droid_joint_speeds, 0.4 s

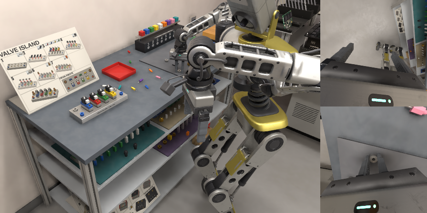R joints 85 117 -108 132 -104 72 -50, 199 -435 20, 0 0 -100, 92 -39 0, 21. L joints -14 124 28 95 124 -96 20, 385 383 317, 0 0 -100, 0 -100 0, 110. Torso joints 384. Base. Camera 597 953 805, -16 -79 -59, -98 20 1

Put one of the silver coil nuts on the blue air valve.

[0.02, 0.05, 0.30, 0.12, 0.19, 0.26, -0.06, 0.87, 0.00, -0.01, 0.00, 0.00, -0.01, 0.00, -0.01, 0.00, 0.001, 0.000, 0.000, 0.000]
